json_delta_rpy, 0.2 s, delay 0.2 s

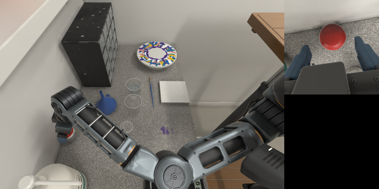R 1064 -3 1000, 40 1 -92, 0 -100 -1, 88. Camera 754 229 1556, 0 -59 -80, -100 0 0

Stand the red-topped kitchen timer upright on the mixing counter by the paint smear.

{"arm": {"position": {"x": 0.6, "y": -0.5, "z": -0.4}}}
